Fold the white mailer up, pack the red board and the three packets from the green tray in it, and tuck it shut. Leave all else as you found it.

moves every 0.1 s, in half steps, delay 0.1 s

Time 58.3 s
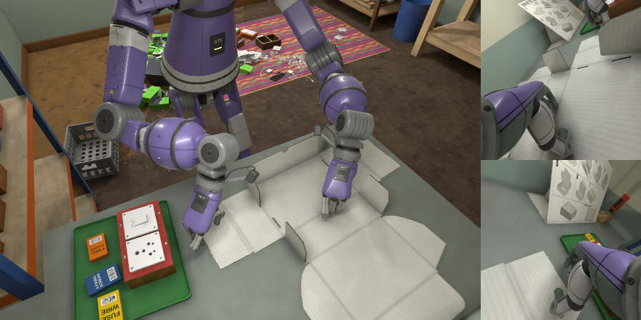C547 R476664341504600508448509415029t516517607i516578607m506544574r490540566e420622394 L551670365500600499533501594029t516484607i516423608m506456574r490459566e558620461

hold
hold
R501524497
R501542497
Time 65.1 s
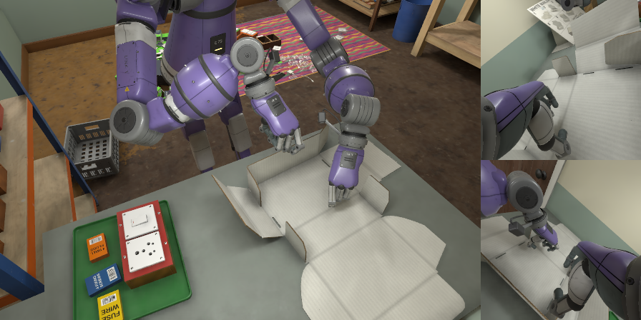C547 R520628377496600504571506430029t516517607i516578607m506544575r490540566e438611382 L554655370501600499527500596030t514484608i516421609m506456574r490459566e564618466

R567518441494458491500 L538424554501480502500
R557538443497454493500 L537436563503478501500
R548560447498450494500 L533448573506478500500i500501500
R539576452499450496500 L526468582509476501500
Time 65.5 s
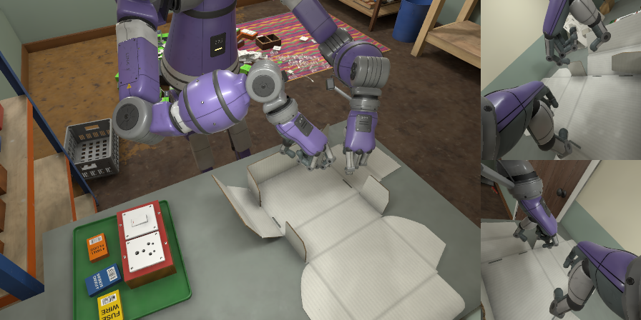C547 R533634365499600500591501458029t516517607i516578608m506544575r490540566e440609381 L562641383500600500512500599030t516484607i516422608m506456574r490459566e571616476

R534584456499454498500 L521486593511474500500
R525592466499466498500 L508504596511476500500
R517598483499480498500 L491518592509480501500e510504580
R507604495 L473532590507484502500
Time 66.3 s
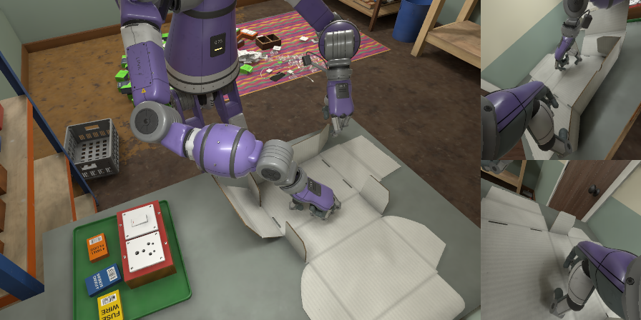C547 R539668358500600500599500483029t516517607i516578608m506544575r490540566e446615386 L556648418499600509488491599030t516484607i516423608m506456574r490459566e573619506

R500534500500498500500 L490514523
R498530501
R498530501501500502500 L501504497
hold
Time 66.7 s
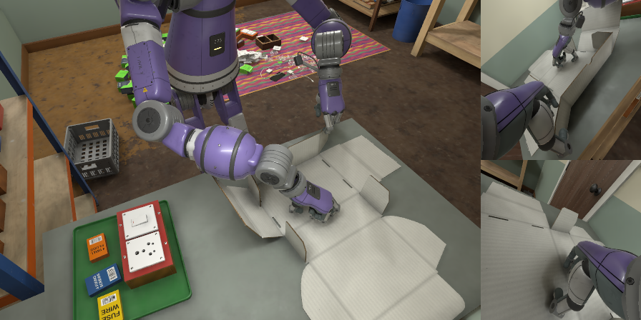C547 R539670358500600499599500484029t516517606i516577607m506544575r490540566e447616387 L554651424498600510485490598030t516484607i516422608m506456574r490459566e571619513

hold
L519542484487502499500i500502499
Rt501500501 L539576468473502496500
L558558449477506496500
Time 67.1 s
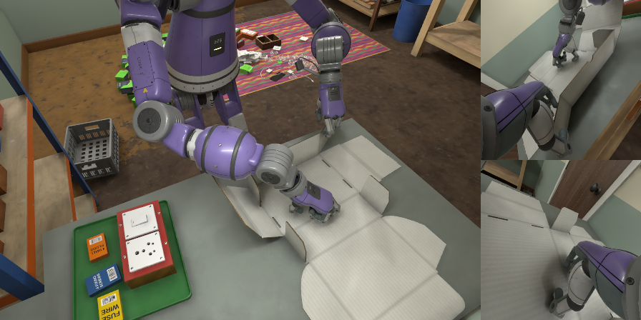C547 R539670358500600499599500483029t516517606i516577607m506544575r490540566e448616387 L557659421499600501486499599029t516484607i516423607m506456574r490459566e569620517

Rt501499501 L566516433490512497500i500499500
L553494428497522499500
L526492434500532500500
Ri500501501 L504492438500538500500
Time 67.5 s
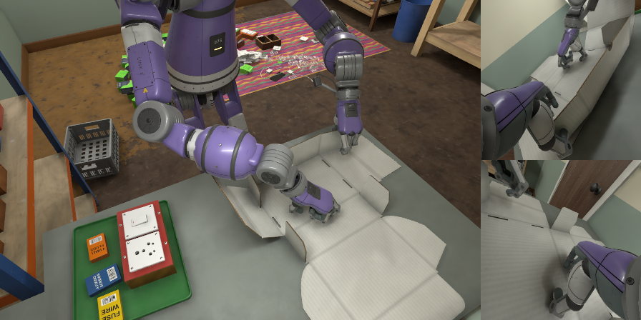C547 R539670357499600499599501483029t516517607i516577607m506544575r490540566e448616387 L567660407500600497501503600030t516484607i516422607m506456574r490459566e573618506

L490492437498540501500
L477494440498540501500t500499499
L466496447500540500500
L456498455500538500500
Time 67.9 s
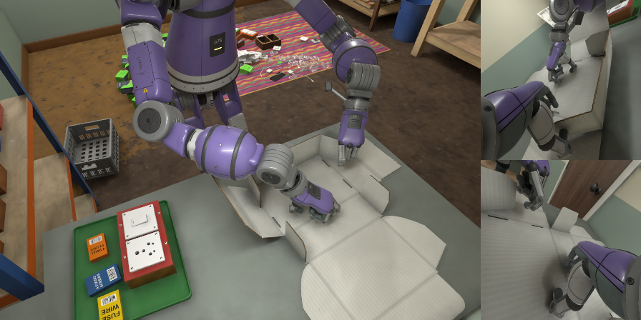C547 R539670357499600499599501483029t516517607i516577607m506544575r490540566e448616387 L562659395499600497531503595030t516484607i516422607m506456574r490459566e574617492

L447498465500538500500
Ri499501502 L437500475500540500500
Rt499499501 L433502488501538502500
L435502500501536502500
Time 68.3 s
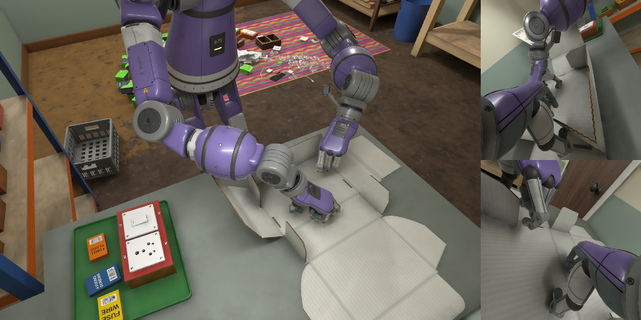C547 R539670357499600499599500483029t516516607i516577607m506544575r490540566e448616387 L550658391499600497554503584029t516483607i516422607m506456574r490459566e573617485

Ri499502501 L442504510500534500500
L446506517500532500500
Ri499503501 L454510520501530502500
L475508512501518502500
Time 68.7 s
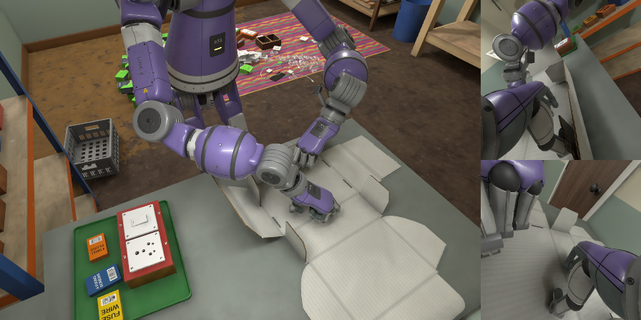C547 R539670357500600499599500483029t516516607i516577607m506544575r490540566e448616387 L536659394498600497575504566029t516483607i516422607m506456574r490459566e571619481

Rt500499500
hold
L507496495502498499500
L524462490500486500500t501501500
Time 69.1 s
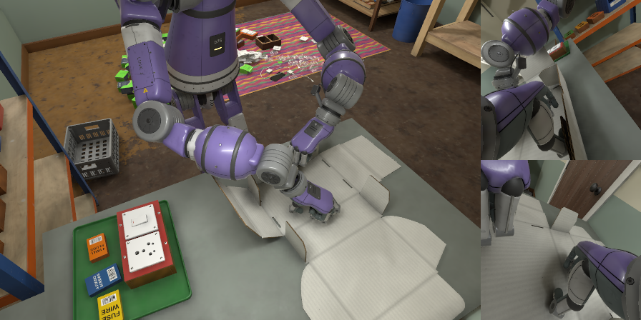C547 R539670357500600499599500483029t516516607i516577607m506544575r490540566e448616387 L535659395498600498577503564029t516483606i516422607m506456574r490459566e571619481

L545428489500470500500
Ri499504502 L564428494502456499500
L574454501506446500500
L584478506508438499500
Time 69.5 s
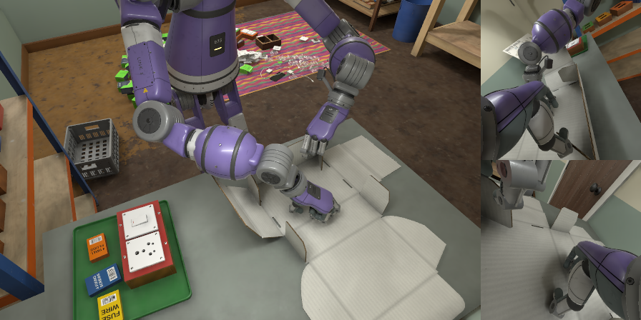C547 R539670357500600499599500483029t516516607i516577607m506544575r490540566e448616387 L547646394499600499554502584029t517484607i516422607m506456574r490459566e576614484

L587496513507434497500t499500500
Rt500500501 L589506519507428497500
L586510522508426499500
L580516524506428500500
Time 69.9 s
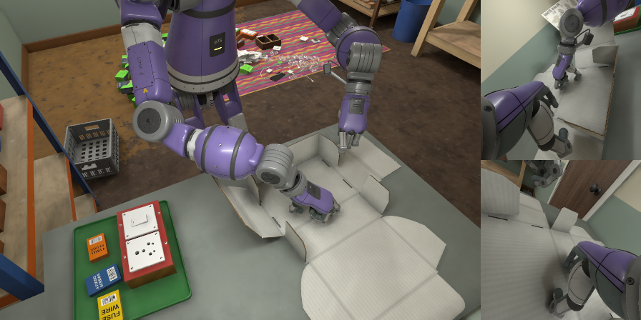C547 R539670357500600499599500483029t516517607i516577607m506544575r490540566e447616387 L566646399499600504505496600029t516483607i516422607m506456574r490459566e578613492

Ri499504502 L572520525506430500500
L565524528504430500500
Ri499504502 L560526528504428500500
L561526530504428500500
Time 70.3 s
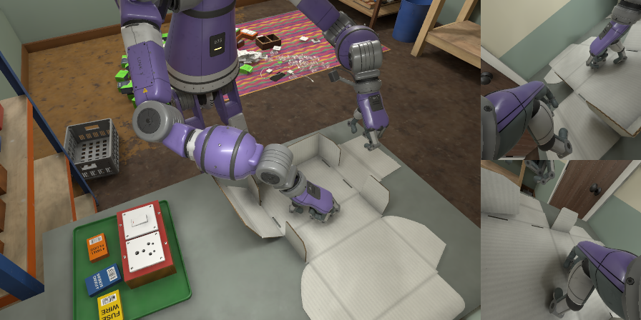C547 R539670357500600499599500483029t516517607i516577607m506544575r490540566e447616387 L580650405495600506454493588029t516483607i516422607m506456574r490459566e576616497

L559524530503428501500
L555528526502428499500
Rt500499500i499505502 L548534518502428499500
L538538509503428501500
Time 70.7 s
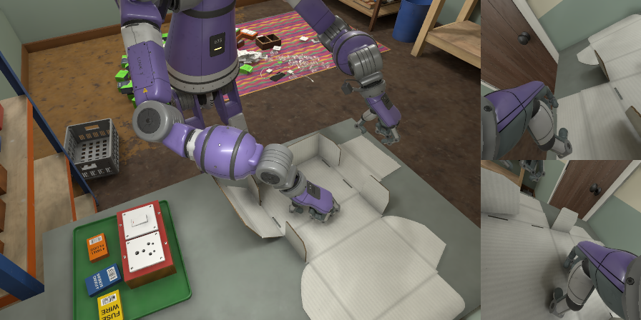C547 R539670357500600499599500483029t516517607i516577607m506544575r490540566e447616387 L591655411492600503415492553029t516483607i516422607m506456574r490459566e572620497

L527540504503428501500
L524540501502428499500
L521538498502432499500
Rt500498501 L512524497502458499500e484506465
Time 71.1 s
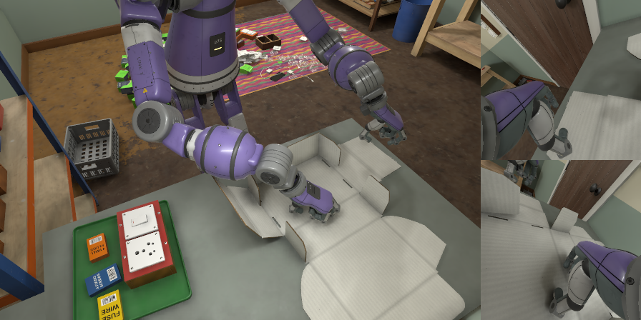C547 R539670357500600499599500483029t516517606i516577607m506544575r490540566e447616387 L596662412491600499400491503029t516483607i516422607m506456574r490459566e565625487

L505512496502484499500
hold
hold
hold
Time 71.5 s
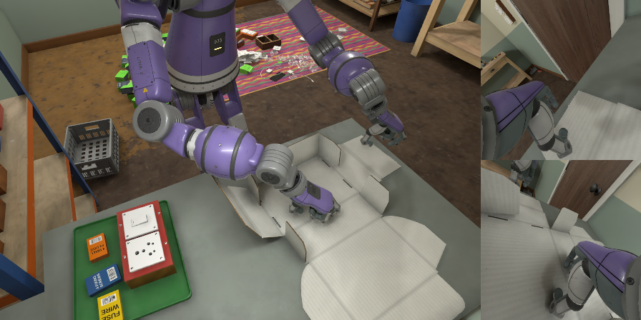C547 R539670357500600499599500483029t516516607i516577607m506544575r490540566e448616387 L597663412492600499400492496029t516483607i516422607m506456574r490459566e565625486

hold
hold
L502502495
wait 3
Rt499499500 L503522497
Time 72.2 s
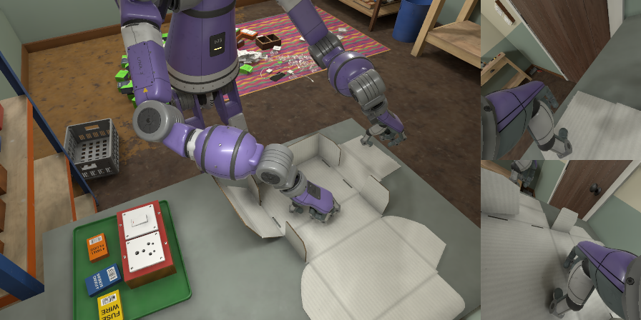C547 R539670357500600499599500483029t516516607i516577607m506544575r490540566e448616387 L597663412492600499400492496029t516483607i516422607m506456574r490459566e565625485

L503538497
Ri499506502 L503540497
L503530497
L497518493
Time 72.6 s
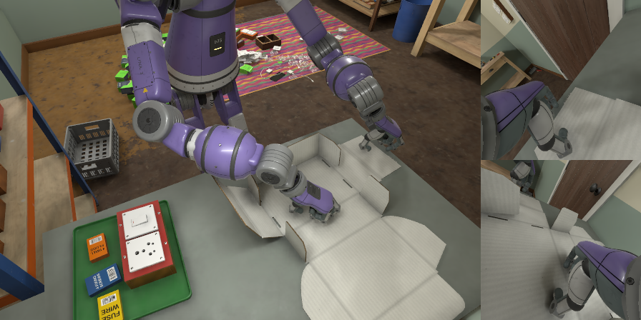C547 R539670357500600499599500483029t516516607i516577607m506544575r490540566e447616387 L597669412491600499400491496029t516483607i516422607m506456574r490459566e563626485

L489508489i500500501
L486506486501500502500
L487506488
L489500489501502504500
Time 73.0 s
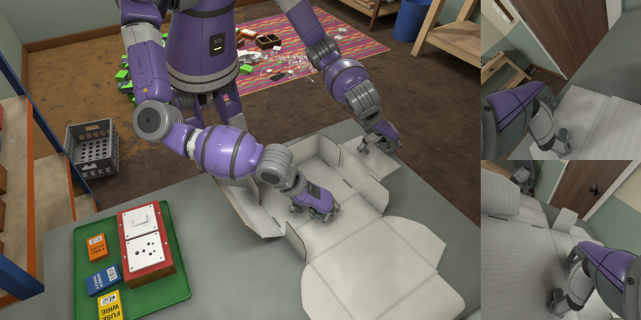C547 R539670358500600499599500483029t515516607i516578607m506544575r490540566e448616387 L595670411492600499400492495030t516483607i516420607m506456574r490459566e562627484

Rt500499501 L493492492500502506500i500504501
L497482493499502513500
L499474492498502518500i501507499
Ri499505502 L496468489500506522500i501509498
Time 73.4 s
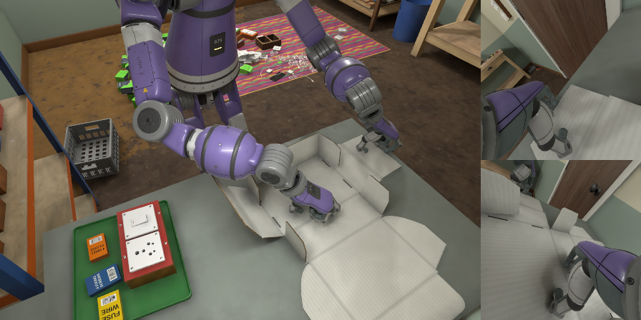C547 R539670358500600499599500483029t516516607i516578607m506544575r490540566e447616387 L594667411486599499401486495032t516483607i515417609m506456574r490459566e563626483

L490462487499510526500
L483460485500516528500i502511497
L480464482499518526500i502512497
L483480483499514520500i502513497
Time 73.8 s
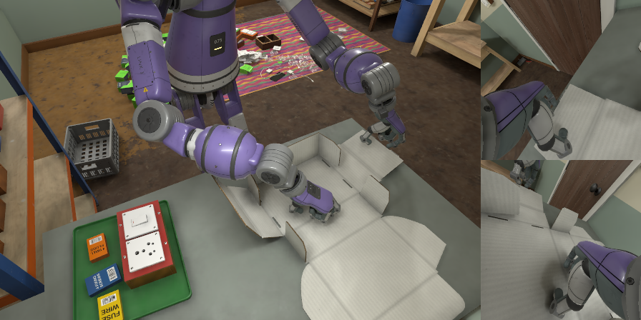C547 R539670358500600499599500483029t516516607i516578607m506544575r490540566e447616387 L593658410470595500405470501032t516483607i515417608m506456574r490459566e566623481

L486498486i502513498
Li502512499
hold
L485510489501506504500i501510500
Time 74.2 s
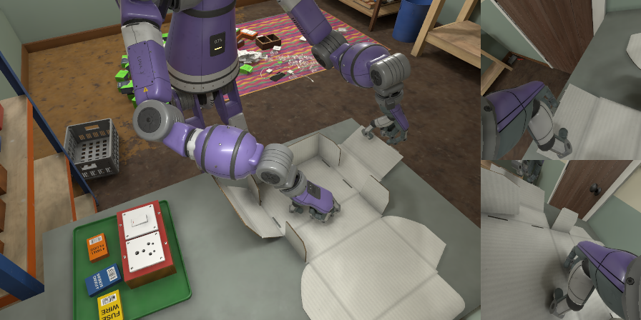C547 R539670358500600499599500483029t515516607i516578607m506544575r490540566e447616387 L592655409466594501406466504029t516483607i516423605m506456574r490459566e567622480

Rt499499501 L474502484501512502500i501508501
L459490477501520502500i501507502e502498493
L446480472501528502500
Ri499504503 L445476474503530503500i500503504
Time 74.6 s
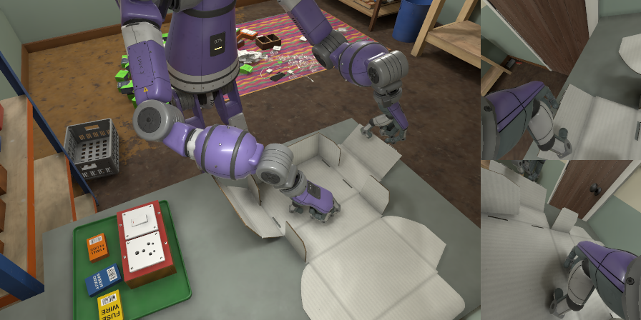C547 R539670358500600499599500483029t515516607i516578607m506544575r490540566e447616387 L590652407467594502406467510027t516483607i517428604m506456574r490459566e567621479

L448468477502532499500i499499505
L450460477498534490500i499496504
L445452485496534484500i499494501
L432452501494534485500i499494499
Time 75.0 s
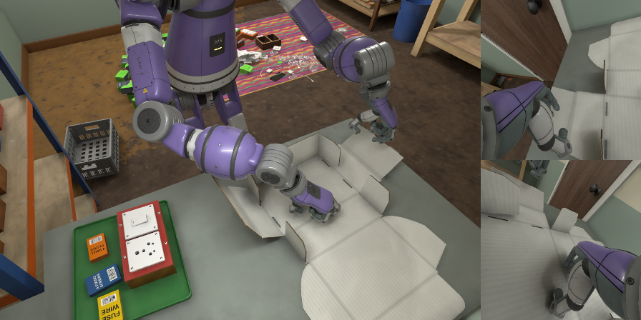C547 R540670358500600499599500483029t515516607i516577608m506544575r490540566e447616387 L577644403474596509410473534026t516483607i517428609m506456574r490459566e567620476

L420460505492534486500
L419472502492532486500
Rt498500501i499505502 L418482494493534488500i500499500
L419492487494536491500
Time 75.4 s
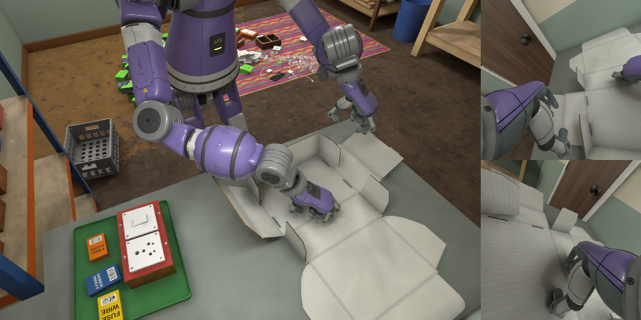C547 R540670358500600499599499483029t515516607i516577608m506544575r490540566e447616387 L560635404488599508419486557029t516483607i516423608m506456574r490459566e565622476

L424506482496536495500
L427516479497538497500e488506492
Ri499504502 L436524478497538499500e492504497
L449528479498536501500
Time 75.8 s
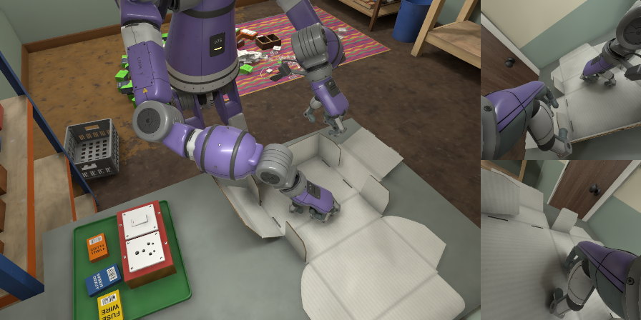C547 R539670358500600499599499483029t515516607i516578608m506544575r490540566e447616387 L544636401495600507437492577029t516483607i516423608m506456574r490459566e563623474

L468522485501526502500
hold
L502504495
hold
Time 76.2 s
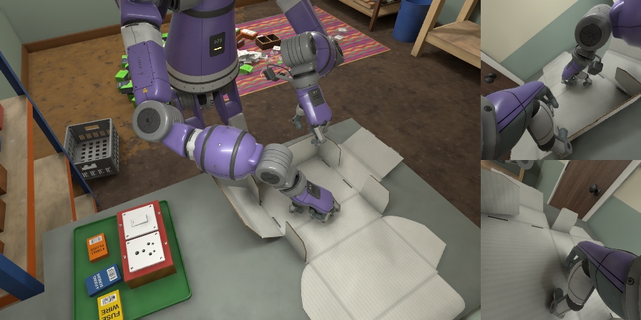C547 R539670358500600499599499483029t515516607i516578608m506544575r490540566e447616387 L538639399496600507450492586029t516483607i516423608m506456574r490459566e562624474

hold
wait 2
L506502498
hold
hold
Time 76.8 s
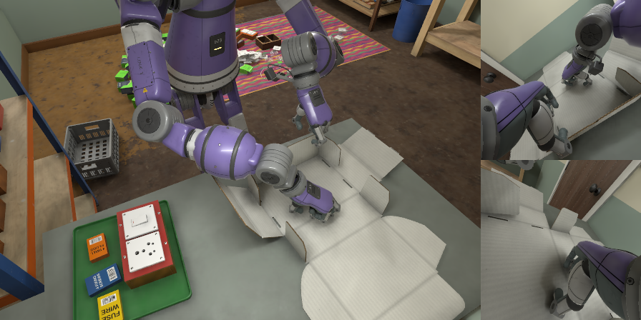C547 R539670358500600499599499483029t515516607i516578608m506544575r490540566e447616387 L538640399496600507449492586029t516483607i516423608m506456574r490459566e562624474

L545500506501482502500
L586496516504462505500
Ri499503501 L605496521504452505500
L603498522506452504500
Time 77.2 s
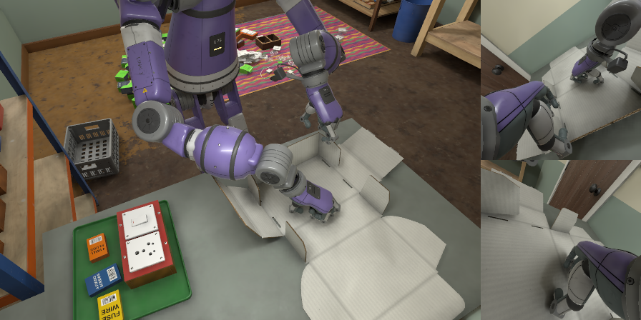C547 R539670358500600499599500483029t515517607i516578608m506544575r490540566e447616387 L549639401492599508435489575029t516483607i516423608m506456574r490459566e565623478

L601506523506454504500
Rt498499501 L599516523504456505500
L599526523504454505500e517492526
L601532523504454505500
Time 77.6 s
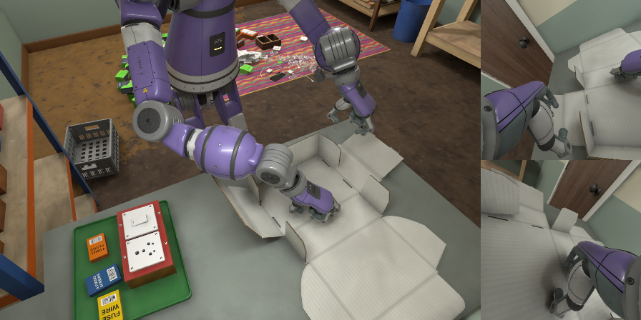C547 R539670358500600499599500483029t515517607i516578607m506544575r490540566e447616387 L568640406487599507416485552029t516483607i516423608m506456574r490459566e567622482

L601534521502456506500
L595538523502458506500
L578554517501460504500
L556570510501464504500
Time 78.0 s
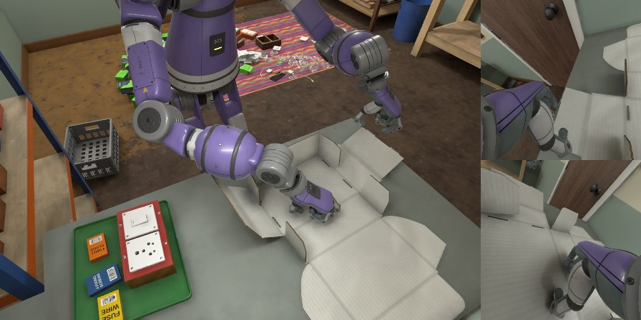C547 R539670358500600499599500483029t515517607i516578607m506544575r490540566e448616387 L590647412479598503404479518029t516483607i516423608m506456574r490459566e569621486

L527578502501476504500
L504570494501488504500
Ri500502502 L483548483501494504500
L466516475500500506500
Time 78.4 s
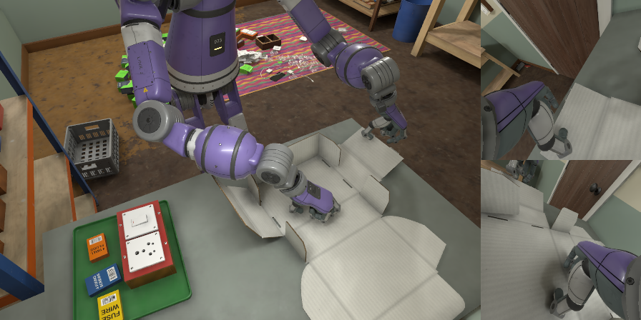C547 R539670358500600499599500483029t515517607i516578607m506544575r490540566e448616387 L595662413475597501403475503029t516483607i516423608m506456574r490459566e565624485

L468488478500506511500
Ri499502502 L477472485501512514500
L475466486501516514500e512488487
L472464483501520513500m500501500e512488487
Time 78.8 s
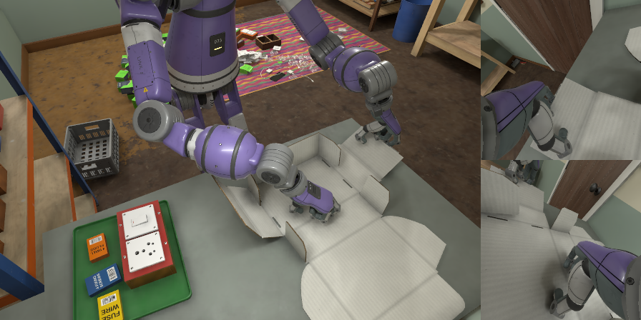C547 R540670358500600499599500483029t515516607i516577608m506544575r490540566e448616387 L588658409468595502405468507030t516483607i516420608m506456574r490459566e566623481

L469460480500524506500i501504499e509488486
L468454478499528498500
L462448479498530490500
L454446477497532486500i500502499
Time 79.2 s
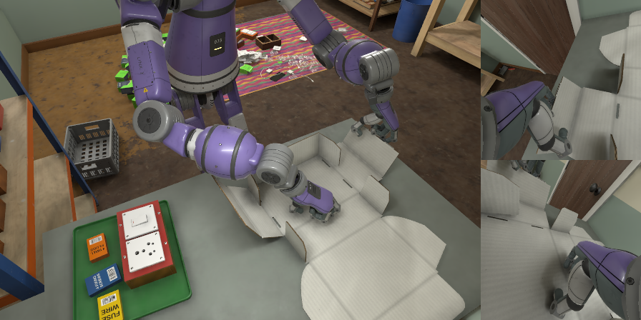C547 R540670358500600499599500483029t515516607i516577608m506544575r490540566e448616387 L582650407467594507408466522029t516483607i516422608m506457574r490459566e567621479

L442450484494532485500
Rt498500501 L429454489493534483500
Ri499503502 L420464493492534484500
L419474491492532486500
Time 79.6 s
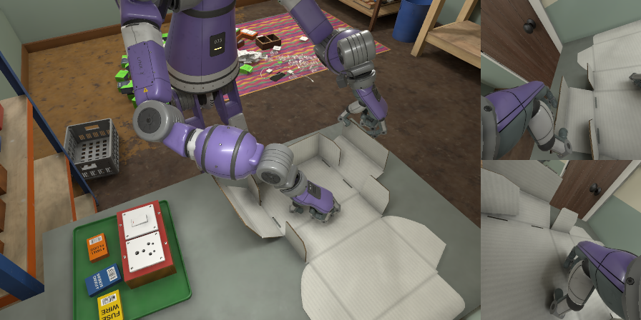C547 R540670358500600499599500483029t515516607i516577608m506544575r490540566e448616387 L568638404483598509414480547029t516483607i516423607m506457574r490459566e567621477

L415486491494534490500
L416498488495538493500i500501500
L422510483496538495500i500499501
L429518478497538497500e490506491
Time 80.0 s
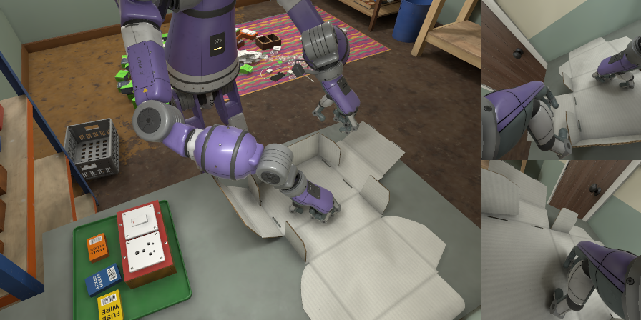C547 R540670358500600499599500483029t515516607i516577608m506544575r490540566e448616387 L550635402493599507428490569028t516483607i516424607m506457574r490459566e563623475

L437524475498538501500
L454526477499534503500
L475520486501522502500
L495510493
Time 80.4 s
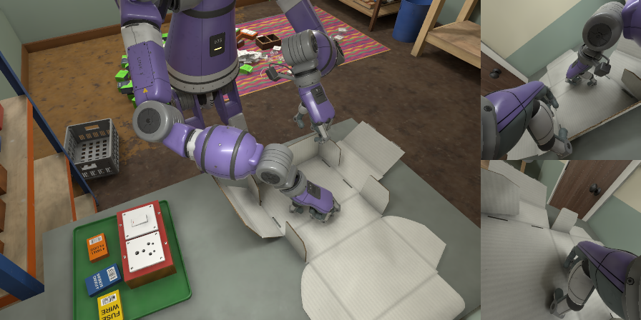C547 R540670358500600499599500483029t515516607i516578608m506544575r490540566e447616387 L538639399495600507447492584029t516483607i516423608m506457574r490459566e562624474

hold
hold
L544498515497512499500
L586496533493524498500
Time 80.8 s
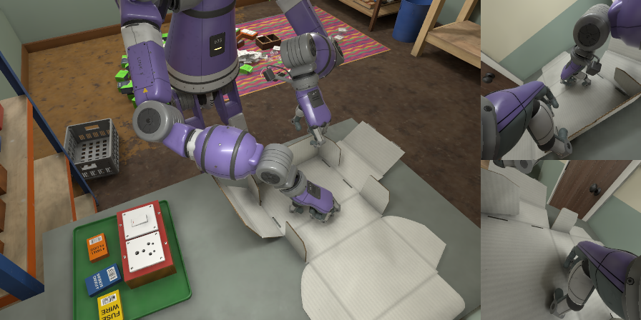C547 R540670358500600499599500483029t515516607i516578608m506544575r490540566e447616387 L538640398495600507451491587029t516483607i516423608m506457574r490459566e564623477

L606494546493528498500
L607494548493530498500
Ri499503501 L604496545493530498500e557442611
L605504543493530498500
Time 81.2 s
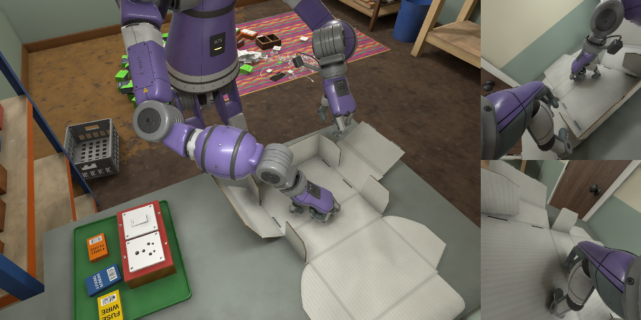C547 R540670358500600499599500483029t515516607i516577608m506544575r490540566e447616387 L560638408499600502471497596029t516483607i516423608m506457574r490459566e578614500

L602514540495530498500
L605524538496530500500
Rt498499502 L602530535496528501500
L602530535494528500500
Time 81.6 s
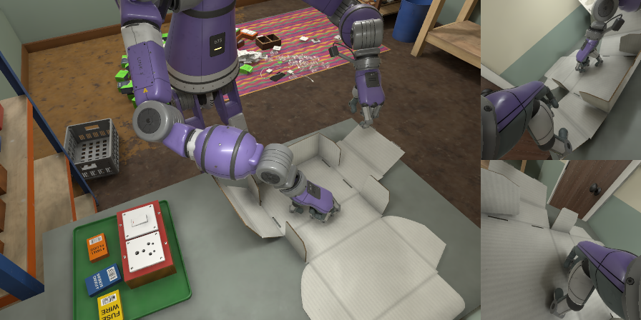C547 R539670358500600499599500483029t515517607i516578607m506544575r490540566e447616387 L579641416500600499490501599029t516483607i516423608m506457574r490459566e582604514

L600534536494528500500
L586544533496524500500
L563566518496516500500
Ri499502502 L536586503494508500500
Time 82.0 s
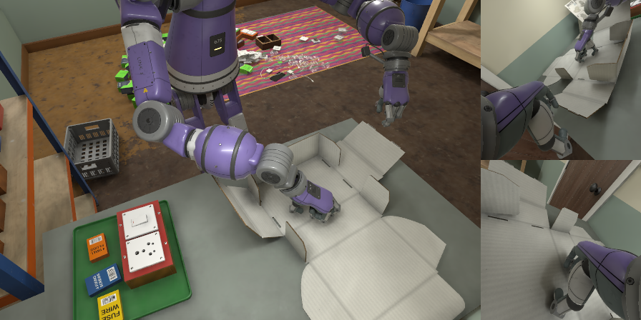C547 R539670358500600499599500483029t515517607i516578607m506544575r490540566e447616387 L601649425499600494511506599029t516483607i516423608m506457574r490459566e583599520

L502580488494504500500
Ri500502502 L479562478494504500500
L460536469494506500500
L449512462494508500500
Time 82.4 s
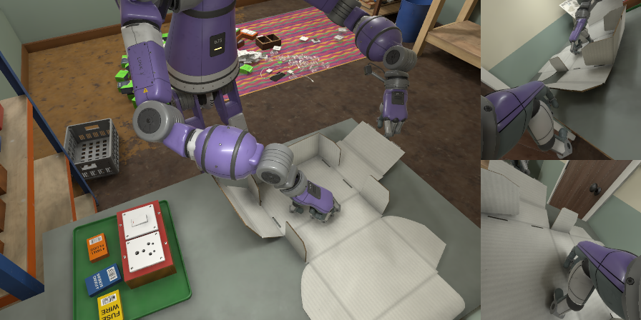C547 R540670358500600499599500483029t515516607i516577608m506544575r490540566e447616387 L601663423498599490514510598029t516483607i516423608m506457574r490459566e580606518

L448490460492510501500
L452472461490512502500
L458458465492512501500
L457456467494510502500i500499500
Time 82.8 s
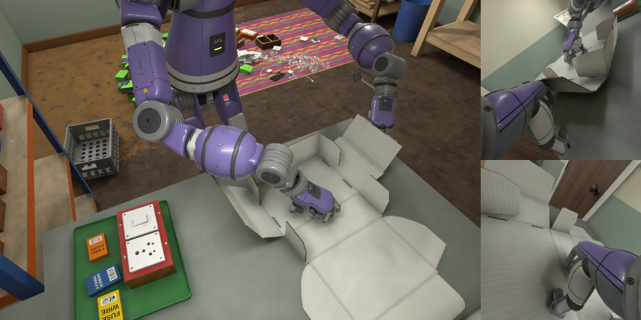C547 R540670358500600499599500483029t515516607i516577608m506544575r490540566e448616387 L590661415497599484521517596029t516483607i516423608m506457574r490459566e579609516

L455460466494510502500
L450464461493512503500
L450468460493514503500
L451472463494514502500
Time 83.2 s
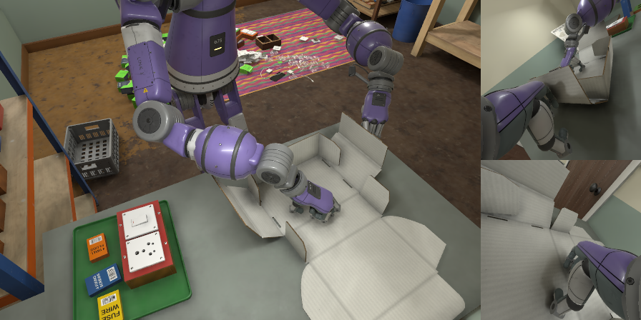C547 R540670358500600499599500483029t515516607i516577608m506544575r490540566e448616387 L578651408493597479529522593029t516483607i516423608m506457574r490459566e579610511

L449478462498512501500
Ri499502501 L448486460500512500500
L447496458501510502500
L450502461501510502500
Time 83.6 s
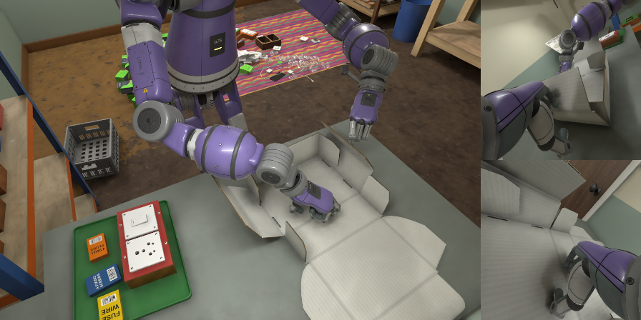C547 R540670358500600499599500483029t515516607i516577608m506544575r490540566e448616387 L567647400491597478538524589029t516483607i516423607m506457574r490459566e578613503

L471504475
hold
Li499498501
hold
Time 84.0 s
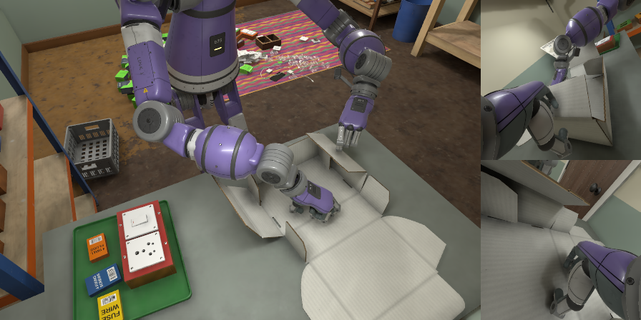C547 R540670358500600499599500483029t515516607i516577607m506544575r490540566e448616387 L561647396490597478540524588028t516483607i516423607m506457574r490459566e577614500

L503498497502500499500
L510462503513496495500i499498501
L516422507525494488500
L507402497529494486500
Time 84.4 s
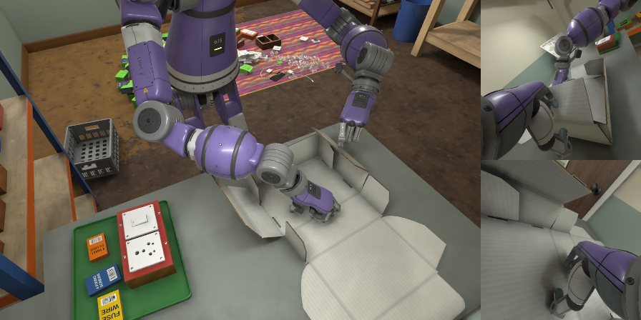C547 R540670358500600499599500483029t515516607i516577607m506544575r490540566e448616387 L563638398494599486539515591029t516483607i516422608m506457574r490459566e581610497

L488406481526494490500
L463434456517494495500
R496524500 L444468438510498498500i500501500
R490486497503492501500 L435494427504500499500
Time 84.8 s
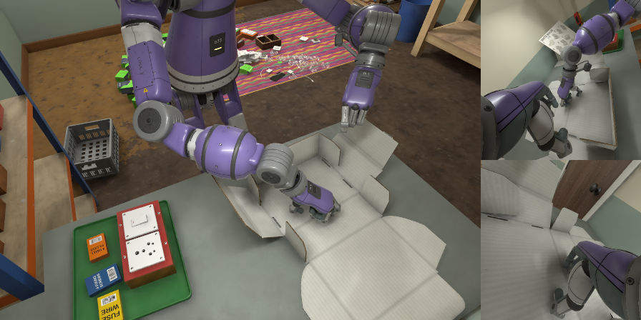C547 R540670358500600499599500483029t515516607i516577607m506544575r490540566e448616387 L558624393499600499536501593029t516483607i516421608m506457574r490459566e583604484

R484442493502484499500i499502502 L433510423
R486404486499480498500t500499502 L444536438500502500500
R481396484500476500500t502503500i501495499m500500498r500500499e485450463 L455564456
R475404473503468501500t503508498i502490497m500500497r500500497e492444464 L470590467500504500500
